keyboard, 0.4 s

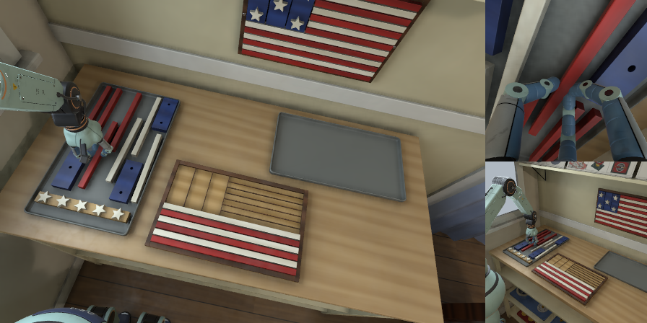R -366 785 422, 0 100 0, -98 0 21, 10, tips 0 -18 146, 6 9 142, -6 9 142. Base. Camera 1647, 9 88 46, 99 -10 0

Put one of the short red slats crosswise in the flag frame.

> r9 x10
